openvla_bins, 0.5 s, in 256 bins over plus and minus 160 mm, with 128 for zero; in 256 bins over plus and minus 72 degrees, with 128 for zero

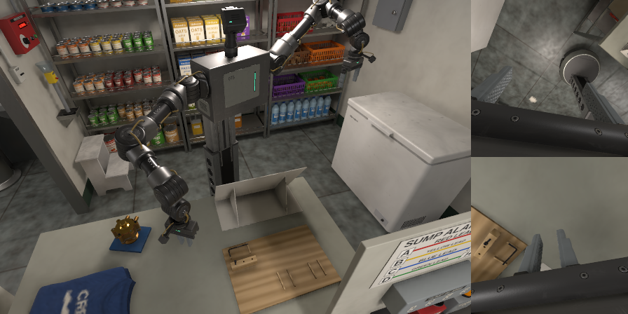R -190 327 960, 4 78 63, -95 -16 25, 24. L 593 -396 1313, 3 78 63, -80 40 -44, 110. Base. Camera 1023, -4 -78 -63

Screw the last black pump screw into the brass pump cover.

128 128 128 128 128 128 55 128 128 128 128 128 128 255 135 129 150
